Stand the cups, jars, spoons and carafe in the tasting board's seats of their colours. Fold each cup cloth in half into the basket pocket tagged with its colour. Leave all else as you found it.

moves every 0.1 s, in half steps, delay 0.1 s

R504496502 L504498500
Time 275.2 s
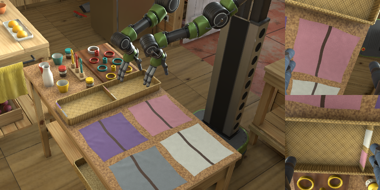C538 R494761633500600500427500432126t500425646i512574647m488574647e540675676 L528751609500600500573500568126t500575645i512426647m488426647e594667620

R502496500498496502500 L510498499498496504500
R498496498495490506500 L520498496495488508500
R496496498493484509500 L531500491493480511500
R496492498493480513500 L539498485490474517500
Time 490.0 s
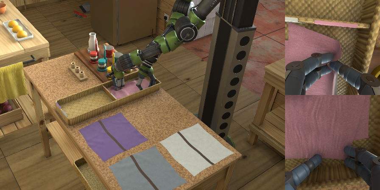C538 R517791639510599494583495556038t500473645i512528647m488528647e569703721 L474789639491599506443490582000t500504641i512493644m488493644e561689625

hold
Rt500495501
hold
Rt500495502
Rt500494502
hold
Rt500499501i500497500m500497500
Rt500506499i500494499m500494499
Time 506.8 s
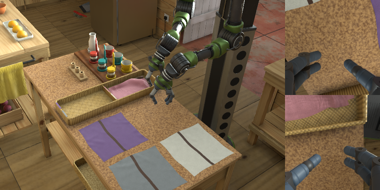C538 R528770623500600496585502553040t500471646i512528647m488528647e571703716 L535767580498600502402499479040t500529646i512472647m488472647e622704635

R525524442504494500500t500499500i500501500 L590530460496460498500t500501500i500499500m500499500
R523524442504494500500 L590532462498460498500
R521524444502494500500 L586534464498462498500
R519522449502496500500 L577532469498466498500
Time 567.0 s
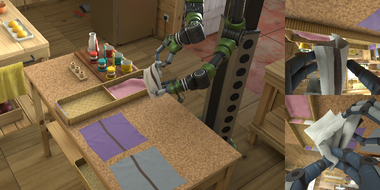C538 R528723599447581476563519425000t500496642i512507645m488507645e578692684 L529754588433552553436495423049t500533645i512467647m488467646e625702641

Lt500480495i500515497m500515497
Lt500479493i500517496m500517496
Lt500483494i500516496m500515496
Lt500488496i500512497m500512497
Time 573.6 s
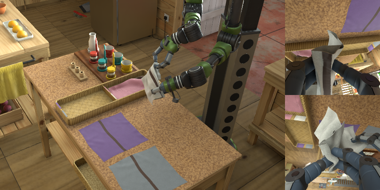C538 R526725599450578461571511430000t500496642i512507645m488507645e578697692 L524747572446572543421474444000t500503641i512493644m488492645e617704630

R498512504486490503500 L481466484466522499500
R498514504488490503500 L479462488466522499500
R498514502488492503500 L479462490466522499500
R498516502488492503500 L477460492466524497500
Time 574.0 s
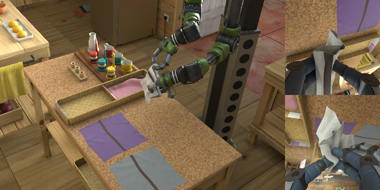C538 R525728599452574454575507434000t500496642i512507645m488507645e579699698 L521742569451580535415466460000t500503641i512493644m488492645e615704626

R498518500486492503500 L479456492464524497500
R498520502486490503500 L478454496464526497500
R498522502486490503500 L480454498466526497500
R498522502488492503500 L482454500466524495500
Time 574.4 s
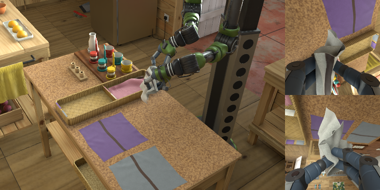C538 R525731599453570446577504437000t500496642i512507645m488507645e579700702 L517736567457587525410461480000t500503641i512493644m488492645e613704623

R498524500488492505500 L484456503466524495500
R496524500488492505500 L488456505466524493500
R496524500488492505500 L489456507466524493500
R492526499488490505500 L491456513465524491500
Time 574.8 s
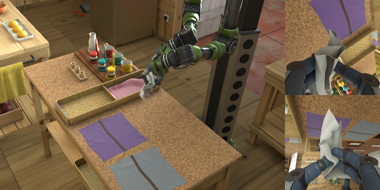C538 R524735598454565440580501440000t500496642i512507645m488507645e579701706 L515729567462591514408462499000t500503641i512493644m488492645e611704621

R490530495485490507500 L492456519463522491500
R485534493485490507500 L493456530461522492500
R483534490487490507500 L495456538459522492500
R483532492489490507500 L496458546454522494500
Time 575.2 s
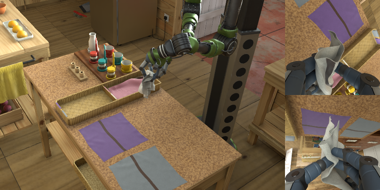C538 R522739597455559433583500445000t500496642i512507645m488507645e579702709 L513722570467594499407468518000t500503641i512493644m488492645e610704620

R487528493491492505500m500487494 L496458548454520494500
R492522497t500507497i500493497m500492497 L498460548454518494500
R496516500t500497501i500501500m500501500 L498462546458518494500
R498510502t500481503i500515501m500515501 L500468540462516495500
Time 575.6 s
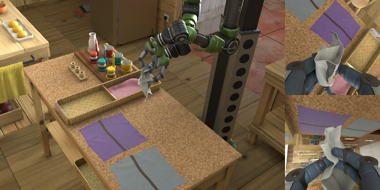C538 R520744595456555429585500448000t500496642i512507645m488507645e579702709 L513716576469593479409478535000t500503641i512494644m488492645e613704623

R500506502t500488503i500508501m500507501 L499476532468514495500
R503502508t500484502i500514501m500514501 L502484524472510496500
R509498517t500495501i500505501m500505501 L502488518478510496500
R516492528498498502500t500489500i500512500m500512500 L503490514482508496500
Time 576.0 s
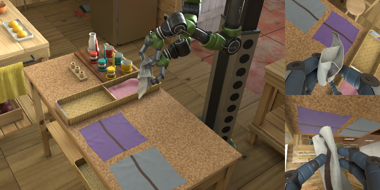C538 R520745596456554428585500448022t500480645i512519646m488519646e579702709 L512713581469588465412488545000t500503641i512494644m488492645e615704624

R521488536t500496500i500504500m500504500 L503492512484508497500
R521488538496498502500t500489500i500511500m500511500 L503494510486506497500
R519490536t500484500i500516500m500516500 L503494508490504499500
R514494525498498502500t500477500i500524500m500524500 L501496506494502499500
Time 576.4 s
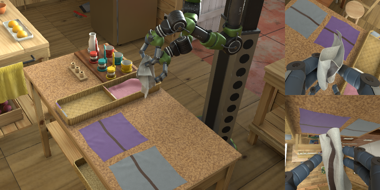C538 R522744601457553427586500449040t500470645i512528646m488528647e580703715 L513711582469586458413493550000t500503641i512494644m488492645e617704624

Rt500478500i500522500m500522500
Rt500486500
hold
hold
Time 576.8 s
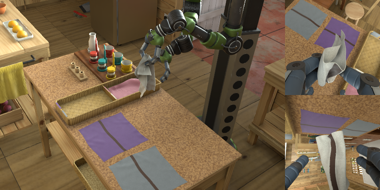C538 R524743603457553427586500449087t500447646i512551647m488551647e581704718 L512711582469585457414494550000t500503641i512494644m488492645e617704624

hold
hold
hold
hold
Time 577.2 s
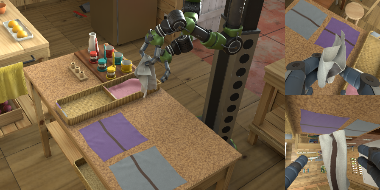C538 R524743603457553427586500450089t500446646i512552647m488552647e581704718 L513711582469585457414494550000t500503641i512494644m488492645e617704624

hold
hold
hold
hold
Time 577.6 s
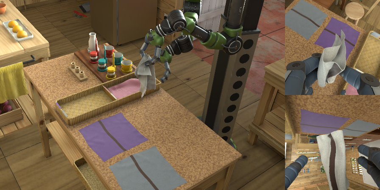C538 R524743603457553427586500450089t500446646i512552647m488552647e581704718 L513711582469585457414494550000t500503641i512494644m488492645e617704624

hold
hold
hold
hold
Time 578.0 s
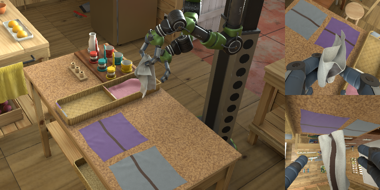C538 R524743603457553427586500450089t500446646i512552647m488552647e581704718 L513711582469585457414494550000t500503641i512494644m488492645e617704624

hold
hold
hold
hold
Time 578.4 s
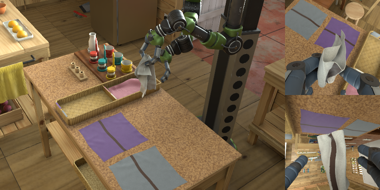C538 R524743603457553427586500450089t500446646i512552647m488552647e581704718 L513711582469585457414494550000t500503641i512494644m488492645e617704624

hold
hold
hold
hold
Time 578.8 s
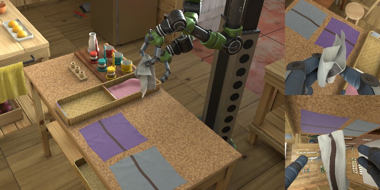C538 R524743603457553427586500450089t500446646i512552647m488552647e581704718 L513711582469585457414494550000t500503641i512494644m488492645e617704624

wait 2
R498502502498492500500
R494506503496484500500
R490512505496476500500
R487514507494470501500 L502498502498500500500
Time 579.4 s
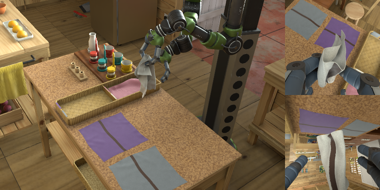C538 R523744602460552425588500452089t500446646i512552647m488552647e581704719 L513711582469585457414494550000t500503641i512494644m488492645e617704624

R487514509492466501500
R487514509488466503500
R487514509486466505500
R489514507486468505500
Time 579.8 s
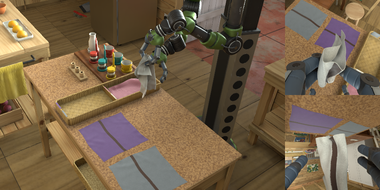C538 R521746603473549417595499468089t500446646i512552647m488552647e582704724 L513711582469585456414495550000t500503641i512494644m488492645e617704624

R490512505488472505500
R491510505490478505500
R495508506492486503500
hold
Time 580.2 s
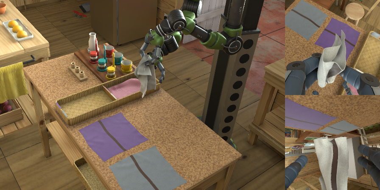C538 R520748604486542410599500484089t500446646i512552647m488552647e582704726 L513711582469585456414495550000t500503641i512494644m488492645e617704624

hold
hold
hold
R499500490
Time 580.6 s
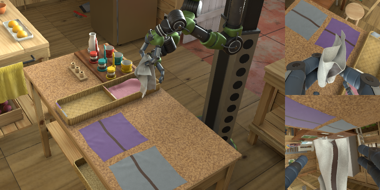C538 R519749604488540409599500487089t500446646i512552647m488552647e582704726 L513711582469585456414495550000t500503641i512494644m488492645e617704624

R498500480
R497502468
R495504461
R496506457
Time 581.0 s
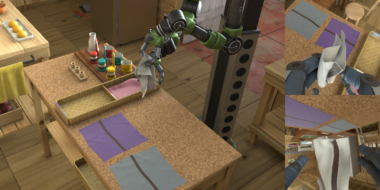C538 R519749601488540409599500487089t500446646i512552647m488552647e581704724 L513711582469585456414495550000t500503641i512494644m488492645e617704624

R496506457
R497506464
R496504474t500504500i500496500m500496500
R497504484t500505500i500495500
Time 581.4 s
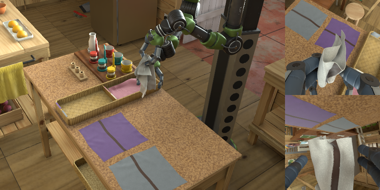C538 R518750594488540409599500487089t500446646i512552647m488552647e578703718 L513711582469585456414495550000t500503641i512494644m488492645e617704624

R499500490i500495500m500495500
Rt500505500i500495500m500495500
Rt500505500i500495500m500495500
Rt500501500i500499500m500500499
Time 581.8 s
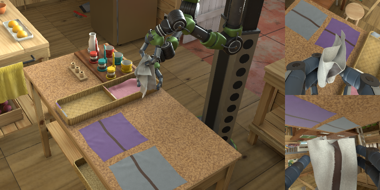C538 R517751592488540409599500487077t500452646i512546646m488547647e577703715 L513711582469585456414495550000t500503641i512494644m488492645e617704624

Rt500506500i500495500m500495500
Rt500503500i500496500m500497500
Rt500505500i500495500m500495500
Rt500505500i500495500m500495500
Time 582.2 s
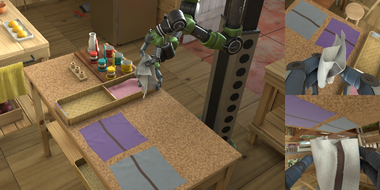C538 R517751592488540409599500487068t500457646i512542646m488543647e577703715 L513711582469585456414495550000t500503641i512494644m488492645e617704624

Rt500505500i500495500m500495500
Rt500505500i500495500m500495500
Rt500505500i500495500m500489500
Rt500505500i500495500m500495500
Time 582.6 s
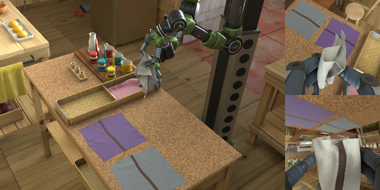C538 R517751592488540409599500487058t500462646i512537646m488537646e577703715 L513711582469585456414495550000t500503641i512494644m488492645e617704624

Rt500511500i500489500m500489500
Rt500508498i500494499m500495499
Rt500516495i500487497m500488497
Rt500522492i500483495m500483495
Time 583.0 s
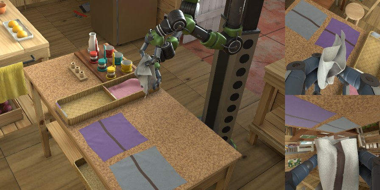C538 R517751592488540409599500487038t500472645i512528646m488528646e577703715 L513711582469585456414495550000t500503641i512494644m488492645e617704624

Rt500519494
Rt500512497i500489498m500489498
Rt500501502i500496501m500496501
Rt500496504i500500502m500500502
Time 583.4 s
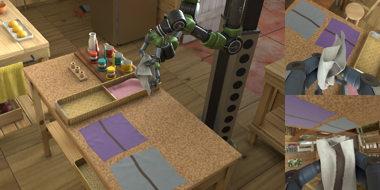C538 R517751592488540409599500487002t500492638i512512642m488512642e577703715 L513711582469585456414495550000t500503641i512494644m488492645e617704624

Rt500495504i500502502m500502502
Rt500496503i500502502m500502502
Rt500497502i500502502m500502502
Rt500497502i500502502m500502502
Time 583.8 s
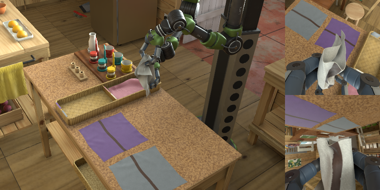C538 R517751592488540409599500487009t500487643i512514645m488513645e577703715 L513711582469585456414495550000t500503641i512494644m488492645e617704624

hold
hold
hold
hold
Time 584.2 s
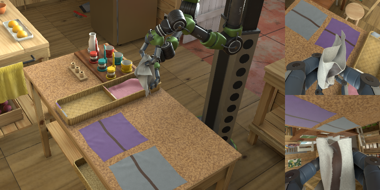C538 R517751592488540409599500487013t500485645i512515646m488515646e577703715 L513711582469585456414495550000t500503641i512494644m488492645e617704624

hold
Rt500503499i500497499m500497499
Rt500510496i500492497m500492497
Rt500517492i500486494m500486494
Rt500516492i500487495m500486495
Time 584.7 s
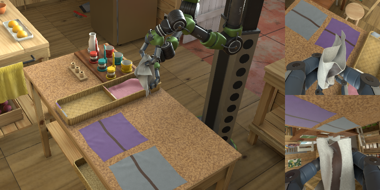C538 R517751592488540409599500487007t500488644i512513645m488512645e577703715 L513711582469585456414495550000t500503641i512494644m488492645e617704624

Rt500511495i500490497
hold
Ri500491497m500491497
Rt500511495i500490496m500491496
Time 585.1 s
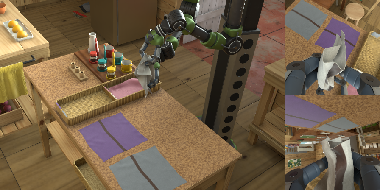C538 R517751592488540409599500487000t500495641i512507644m488506644e577703715 L513711582469585456414495550000t500503641i512494644m488492645e617704624

hold
Rm500490496
hold
Rt500512495
Rt500512494
Ri500489495
Rt500512494m500489495
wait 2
R503498508506504497500 L502504502504500498500
R509498513511508493500 L502510500508500497500
R514498519517512489500 L500516500514502497500
R518500524521518488500 L498518498518502496500
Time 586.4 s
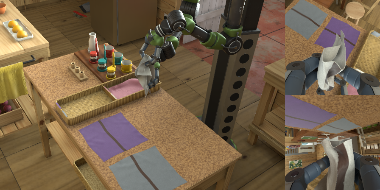C538 R517750593487542410599499485000t500495642i512507644m488506644e577703715 L513712582470586458414495550000t500503641i512494644m488492645e617704624

R520500528525522486500 L498522498520502496500
R521502530527526486500 L496524496521502494500
R523502532528528484500 L496526498521502494500
R523504534528530484500 L498528498521502492500
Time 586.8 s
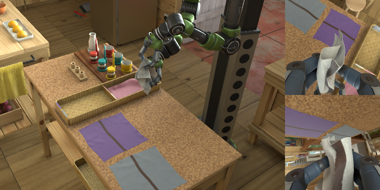C538 R520751597481554418596494474000t500495642i512507644m488506644e579703717 L512716582472590467414491550000t500503641i512494644m488492645e614704623

R523504534526528484500 L496530500521504492500
R523504532526524482500 L498532502521506492500
R523504534526518480500 L498536504519508492500
R525504534526514478500 L497540506517510489500
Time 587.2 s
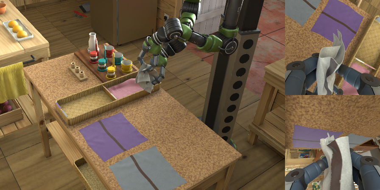C538 R523752602475567430590491458000t500496642i512507644m488506645e579703716 L511721582476595478415490551000t500503641i512494644m488492645e610704621

R527506539530510477500 L497548510517512489500
R528506541532508475500 L497556514517512489500
R528508541535508473500t500512494 L497562516517512489500
R526508541537508473500 L495564516515514491500
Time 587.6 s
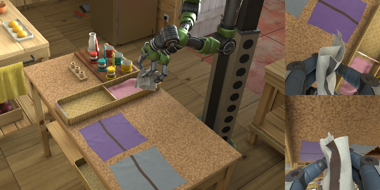C538 R527754608479580443586487450000t500496642i512507644m488506645e579703714 L511728583480597489417490555000t500503641i512494644m488492645e608704620

R523506536535508473500 L494564518513514491500
R521506534533508473500 L494562520511514493500
R517506530530510475500 L492558521509512493500
R516506528528510476500 L492556525507512495500
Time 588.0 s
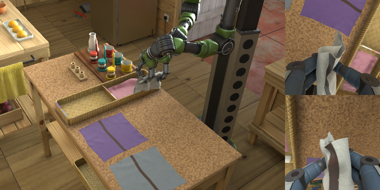C538 R531755614490591460581484444000t500496642i512507644m488506645e577702709 L510739586485599498421489560000t500503641i512494644m488492645e605704618

R512504527526510478500 L491554529507514495500
R510504527526510478500 L491556531505514494500
R508504527524510480500 L491554531505514494500
R506504525522510480500 L489550531505512494500
